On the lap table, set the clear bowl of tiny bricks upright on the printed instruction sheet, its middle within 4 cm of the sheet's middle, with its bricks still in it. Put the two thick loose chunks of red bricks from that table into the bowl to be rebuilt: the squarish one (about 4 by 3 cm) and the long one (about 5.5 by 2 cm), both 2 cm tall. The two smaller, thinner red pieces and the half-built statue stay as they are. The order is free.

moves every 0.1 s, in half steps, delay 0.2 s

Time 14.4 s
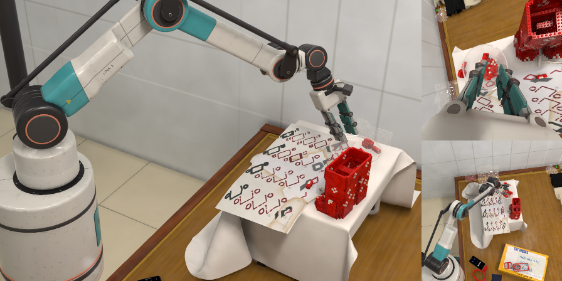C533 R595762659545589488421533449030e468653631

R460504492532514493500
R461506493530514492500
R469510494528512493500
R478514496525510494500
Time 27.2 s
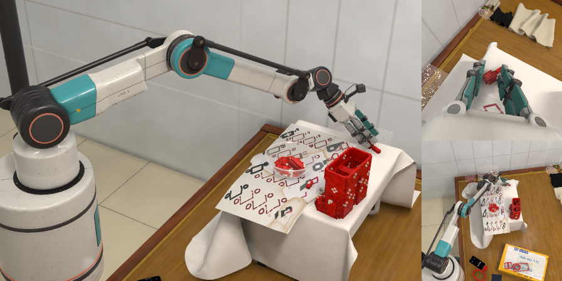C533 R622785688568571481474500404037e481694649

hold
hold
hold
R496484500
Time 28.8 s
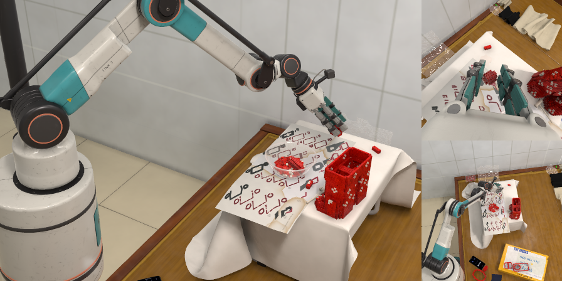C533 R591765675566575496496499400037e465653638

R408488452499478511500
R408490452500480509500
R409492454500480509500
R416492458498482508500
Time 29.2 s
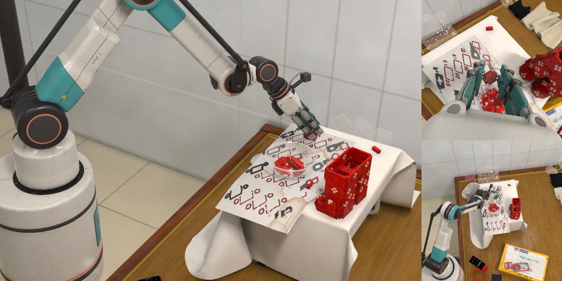C533 R571763665561579506512498401037e455638629

R428494461499484506500
R443498471501486507500
R460504477500488504500
R482512487
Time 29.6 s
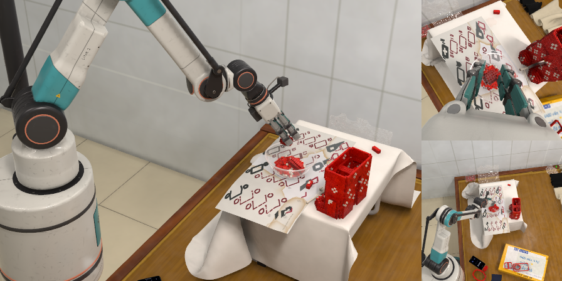C533 R553762656556582514526499403037e446630622

R499514497499498502500
R504508500
hold
hold
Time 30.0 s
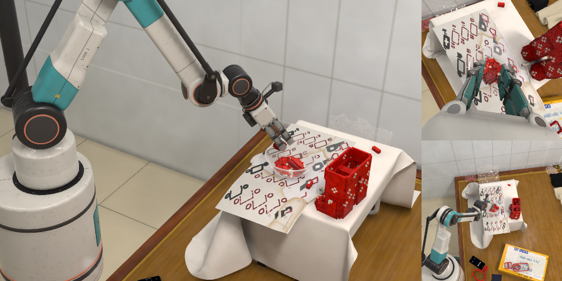C533 R550765655554583516530499405037e446629620

R499508497
R499520497
R498528499
R498530499
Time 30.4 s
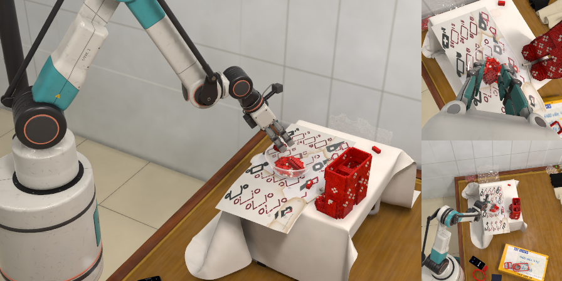C533 R550767654554583516530499405037e447630621

R498526499
R499516497502500501514
R499506497502500501513
hold
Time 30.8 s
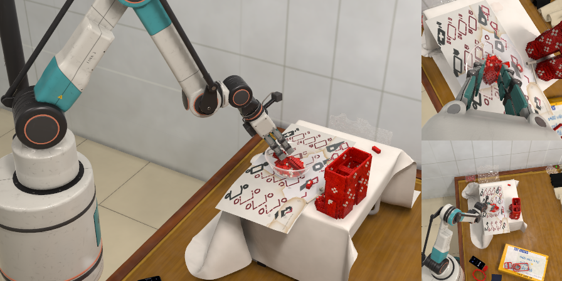C533 R550773654554583517530500405037e452634623

R498498499
hold
hold
hold
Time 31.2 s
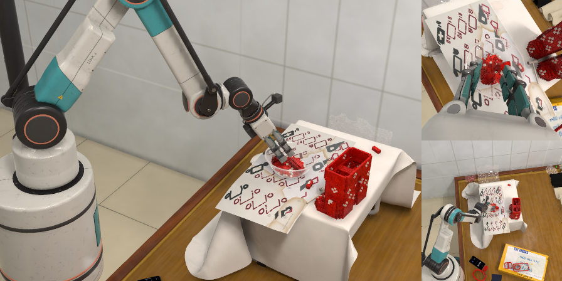C533 R550774654553583517530500405050e453635623

hold
hold
R495484497
R489470495
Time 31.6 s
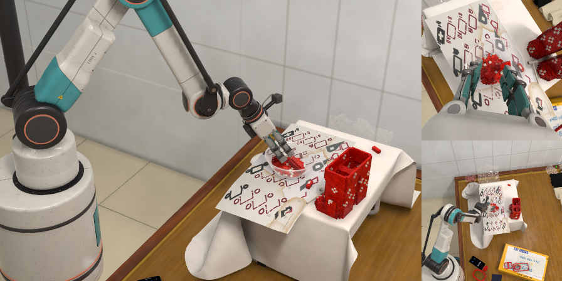C533 R550774654553583517530500405050e453635623

R483454494
R481440493500500500540
R481432493500500500540
R484428492500500500540
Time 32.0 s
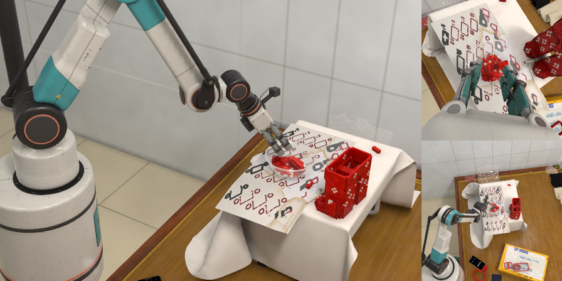C533 R547766654553583517530500405050e447630621

R486422493501500498540
R487420494501500498540
R491430496501500498524
R495444497
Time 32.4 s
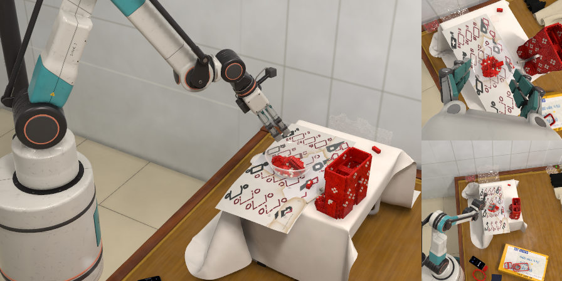C533 R544750653553583517530500405100e433622616

R496460498
R496474498
R496486498
hold
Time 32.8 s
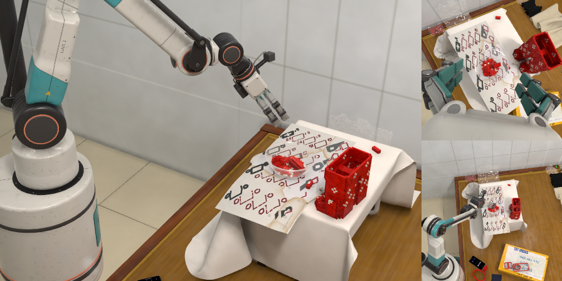C533 R543739652553583517530500405119e423617613

hold
hold
hold
hold
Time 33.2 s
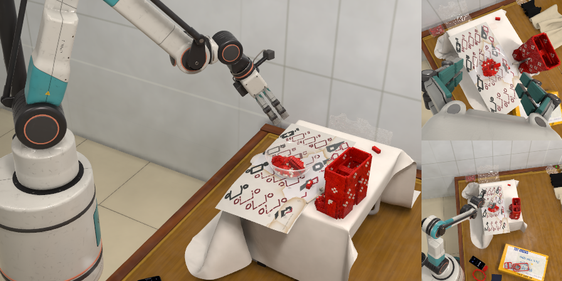C533 R543739652553583517530500405119e422617612

hold
hold
hold
hold
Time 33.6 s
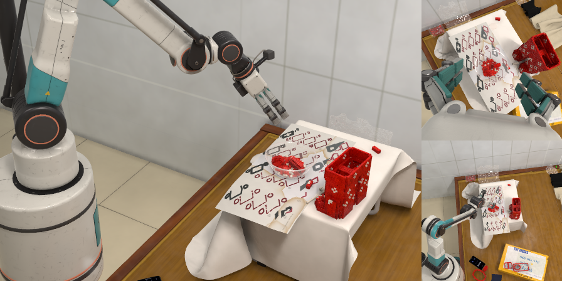C533 R543739652554583517530500405119e422617612

hold
hold
hold
hold
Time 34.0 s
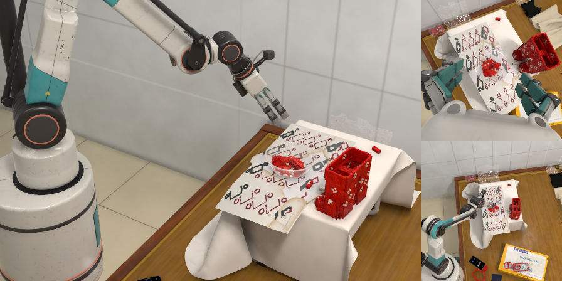C533 R543739652554583517530500405119e422617612

hold
hold
hold
hold
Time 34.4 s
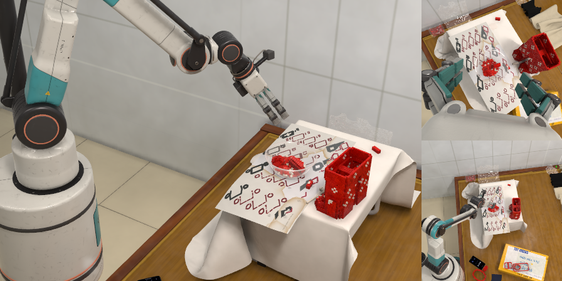C533 R543739652554583517530500405119e422617612

done
